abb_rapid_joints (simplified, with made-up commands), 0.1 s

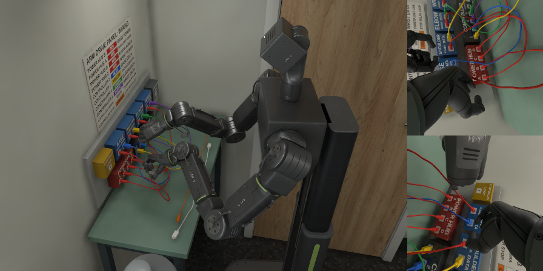R joints 21 18 -23 121 3 -80 -34, 555 -164 1086, 54 -49 -68, 67 74 0, 9, tips 15 24 91, 14 55 92, 5 36 62, -9 34 55, -18 33 50. L joints 31 6 -57 102 -14 -75 -9, 530 -36 1010, 60 42 -68, -58 82 0, 9, tips 14 -24 90, 14 -55 92, 6 -36 62, -8 -34 55, -18 -33 50. Torso joints 855. Base. Camera 264 988 1975, 4 -80 -60, -100 -5 0
T_ROB_R: MoveAbsJ [21.3,17.9,-23.0,120.6,2.9,-79.9,-34.3], v10, fine, tool0;
T_ROB_R: g_MoveTo 8.6;
T_ROB_R: Set_thumb [14.8,24.4,90.5];
T_ROB_R: Set_index [14.5,54.7,91.6];
T_ROB_R: Set_middle [5.5,36.4,62.0];
T_ROB_R: Set_ring [-8.5,34.1,55.3];
T_ROB_R: Set_little [-18.1,32.5,49.9];
T_ROB_L: MoveAbsJ [30.7,6.3,-57.4,101.5,-13.8,-74.6,-9.1], v10, fine, tool0;
T_ROB_L: g_MoveTo 9.3;
T_ROB_L: Set_thumb [14.5,-23.9,90.4];
T_ROB_L: Set_index [14.4,-55.2,91.7];
T_ROB_L: Set_middle [5.5,-36.3,62.5];
T_ROB_L: Set_ring [-8.1,-33.9,55.4];
T_ROB_L: Set_little [-17.9,-33.1,50.2];
Set_torso [854.7];
Set_base [0.0,0.0,0.0];

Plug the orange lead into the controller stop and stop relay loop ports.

T_ROB_R: MoveAbsJ [21.3,18.0,-22.8,120.5,3.2,-79.7,-34.3], v150, fine, tool0;
T_ROB_R: Set_thumb [14.7,24.4,90.5];
T_ROB_R: Set_index [14.8,54.6,91.6];
T_ROB_R: Set_middle [5.5,36.5,62.2];
T_ROB_R: Set_ring [-8.6,34.2,55.4];
T_ROB_R: Set_little [-17.8,32.5,49.9];
T_ROB_L: MoveAbsJ [30.8,6.1,-57.5,101.2,-13.9,-74.6,-9.1], v150, fine, tool0;
T_ROB_L: g_MoveTo 9.2;
T_ROB_L: Set_thumb [14.4,-23.9,90.3];
T_ROB_L: Set_index [14.3,-55.0,91.7];
T_ROB_L: Set_middle [5.5,-36.4,62.6];
T_ROB_L: Set_ring [-8.7,-34.3,55.4];
T_ROB_L: Set_little [-17.4,-32.9,49.6];
Set_base [0.1,1.6,1.2];
